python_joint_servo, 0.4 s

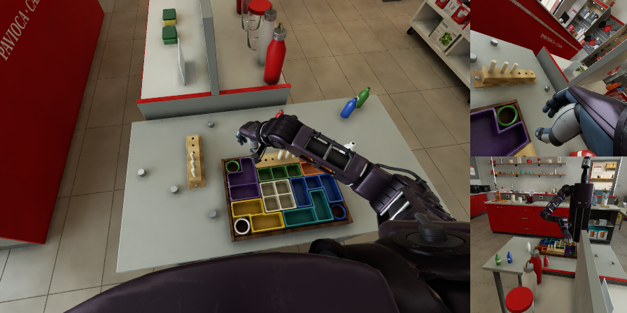R joints 25 41 -47 112 32 -60 21, 459 -103 128, 3 1 -100, 86 51 3, 26, tips 13 20 104, 20 59 105, 5 59 105, -8 34 55, -18 33 50. Torso joints 846. Base. Camera 115 -13 699, 48 -7 -88, -15 -99 0
arm.servo_j([0.432, 0.717, -0.816, 1.956, 0.562, -1.054, 0.373])
arm.gripper.move(0.026)
arm.move_thumb(0.013, 0.020, 0.104)
arm.move_index(0.020, 0.059, 0.105)
arm.move_middle(0.005, 0.059, 0.105)
arm.move_ring(-0.008, 0.034, 0.055)
arm.move_little(-0.018, 0.033, 0.050)
torso.move(0.846)
base.move(0.000, 0.000, 0.000)

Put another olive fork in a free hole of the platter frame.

arm.servo_j([0.552, 0.319, -0.935, 1.748, 0.357, -1.215, 0.460])
arm.move_little(-0.017, 0.033, 0.049)
